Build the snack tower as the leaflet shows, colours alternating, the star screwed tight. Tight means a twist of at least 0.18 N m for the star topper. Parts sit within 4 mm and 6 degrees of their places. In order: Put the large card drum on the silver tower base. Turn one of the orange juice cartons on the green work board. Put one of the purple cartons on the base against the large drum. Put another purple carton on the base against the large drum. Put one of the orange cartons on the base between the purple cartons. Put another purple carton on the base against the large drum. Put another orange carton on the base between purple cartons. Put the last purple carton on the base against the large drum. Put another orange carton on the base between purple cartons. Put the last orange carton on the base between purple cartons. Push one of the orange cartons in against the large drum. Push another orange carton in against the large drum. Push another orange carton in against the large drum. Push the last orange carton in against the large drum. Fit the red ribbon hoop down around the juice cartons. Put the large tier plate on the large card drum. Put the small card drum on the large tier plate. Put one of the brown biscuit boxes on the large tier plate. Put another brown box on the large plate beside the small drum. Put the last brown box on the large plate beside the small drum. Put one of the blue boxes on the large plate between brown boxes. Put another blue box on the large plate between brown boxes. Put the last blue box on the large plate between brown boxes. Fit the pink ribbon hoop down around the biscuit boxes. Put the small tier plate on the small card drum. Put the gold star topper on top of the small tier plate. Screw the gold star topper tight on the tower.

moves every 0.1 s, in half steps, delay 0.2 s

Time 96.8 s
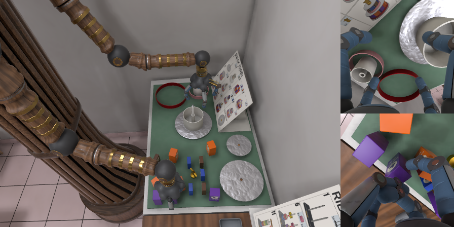C553 R476778337500600500600500501000t500519649i537500679m500477612r462500679e376688363 L523765478500600500512500401136t500578678i578500679m500422679r422500679e419677475

hold
Rt500509489i491500500r508500500
Rt500509490i493500498r506500499
Ri489500497r509500498
Ri486499495r511500497
Ri485499494r512501497
Rt500509488i484499493r514501495
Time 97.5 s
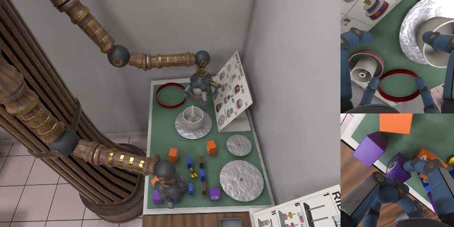C553 R476778337500600500600500501000t500519650i531500681m500477611r469500680e376688363 L523765478500600500512500401136t500578678i578500679m500422679r422500679e419677475

Rt500509488r516501493
Ri484500493r516501493
hold
hold
R498494501
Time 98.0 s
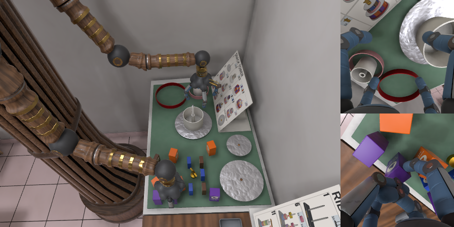C553 R476778337500600500600500501000t500519649i530500681m500477611r469500681e376688363 L523765478500600500512500401136t500578678i578500679m500422679r422500679e419677475

R498486501
R500464500
R500440500
R498412513500494500500
R495396531500488500500
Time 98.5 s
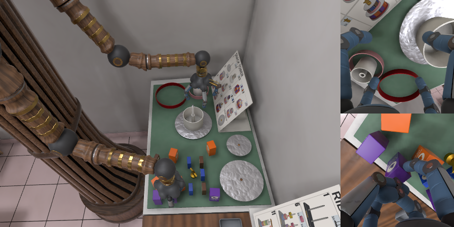C553 R476770337500600500600500501000t500519648i530500681m500477611r469501681e375689363 L523765478500600500512500401136t500578678i578500679m500422679r422500679e419677475

R489406560500484500500
R480430589501480502500
R479460609500476503500
R484484621500474503500 L498498501
R488498625501474502500
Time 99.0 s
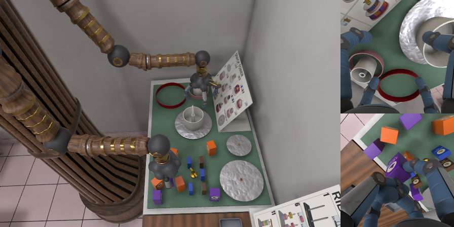C553 R473749355501600500598500517000t500519650i530500681m500476611r469501681e369689365 L523764478500600500512500401136t500578678i578500679m500422679r422500679e419677475

R496500623502474499500
R506498622502472499500
R515496620501472502500
R523498618501474502500
R533500617503474500500
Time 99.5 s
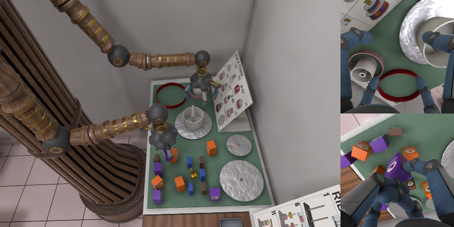C553 R473749389500600499591500542000t500519649i530500681m500477611r469501681e371689367 L523764478500600500512500401136t500578678i578500679m500422679r422500679e420677475

R539500615503474500500
R544498611502474499500
R547496605502476499500
R549496595503480500500
R546496580504484499500
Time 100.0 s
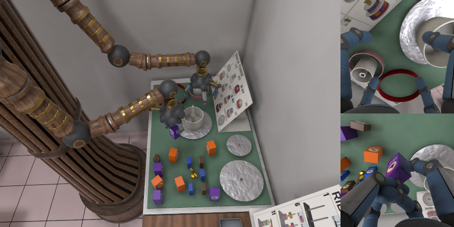C553 R484750420499600499578501563000t500519650i530500681m500476611r469501681e393686371 L523765478500600500512500401136t500578678i578500679m500422679r422500679e419677475

R540496561503486497500
R527496540
R517496522503496500500
R505498509
hold
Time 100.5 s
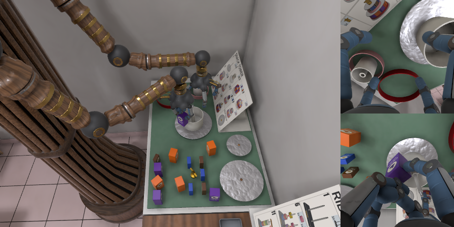C553 R494750436499600499571501571000t500519649i530500681m500477611r469501681e408681377 L523765478500600500512500401136t500578678i578500679m500422679r422500679e419677475

R497498497
hold
hold
hold
hold
R497498497
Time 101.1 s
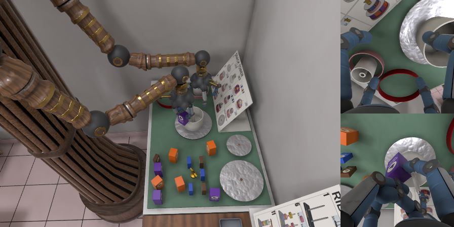C553 R494750436499600500571500571000t500519648i530500681m500477611r469501681e408681377 L523765478500600500512500401136t500578678i578500679m500422679r422500679e419677475

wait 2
R499498498
hold
R497506497
R495518497499502498500
R493540498
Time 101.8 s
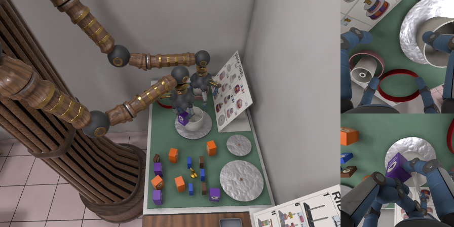C553 R494750436499600500571500571000t500519650i530500681m500476611r469501681e408681377 L523765478500600500512500401136t500578678i578500679m500422679r422500679e419677475

R496562501499504498500
R498572501
R501570502500502500500
R501556502
R501536502
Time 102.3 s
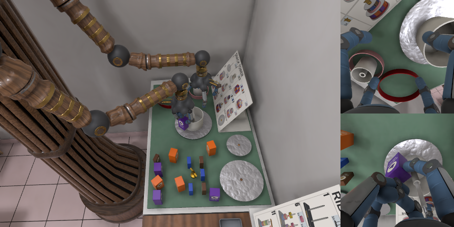C553 R494765436499600499572501569000t500519649i530500681m500477611r469501681e409681378 L523765478500600500512500401136t500578678i578500679m500422679r422500679e419677475

R499520498
R496510498
R496504498
R499500498
hold
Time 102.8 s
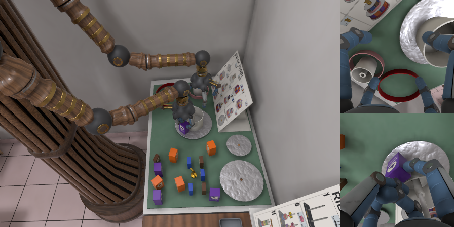C553 R494774436499600499573501569000t500519650i530499681m500476610r469501681e410680379 L523765478500600500512500401136t500578678i578500679m500422679r422500679e419677475

hold
hold
Rt500509489i509500500r491500500
Ri507500499r493500499
Rt500509489i507500499r493500499
Rt500509490i505500500r496500500
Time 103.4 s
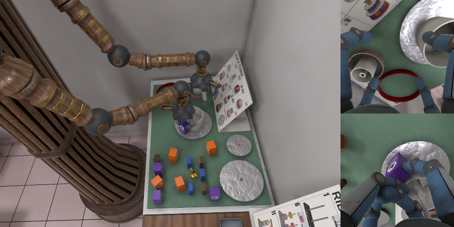C553 R494774436500600499573501569000t500519649i533499680m500477611r467501680e410680379 L523765478500600500512500401136t500578678i578500679m500422679r422500679e419677475

Rt500509490i501500500r499499500
hold
hold
Rt500509488r501500499
Rr501500499
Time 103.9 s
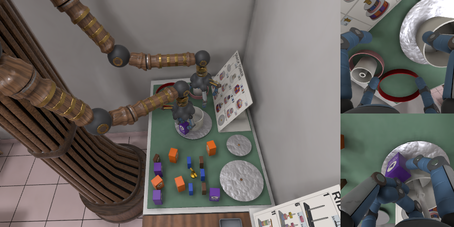C553 R494774436500600499573501569000t500519649i537500679m500477611r463500679e410680379 L523765478500600500512500401136t500578678i578500679m500422679r422500679e419677475

Ri500501499
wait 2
R497494500t500509490 L496498522
R499486498 L496498544
R501470492t500509489 L497498548
R506458476500498500500 L496496538
R518462442500492500500t500509488 L496496520
R529476406500484500500t500509488 L497498505
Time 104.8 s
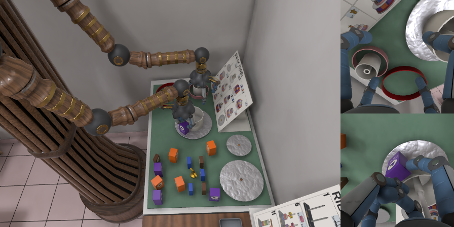C553 R495769435500600499572501569000t500519650i537500679m500477611r463500679e409681377 L523765487500600500512500401136t500578678i578500679m500422679r422500679e419677477

R533490386500480500500
R536496380500478500500
R535500382498476501500t500509489
R535498385498474501500t500509490
R535496385500474500500
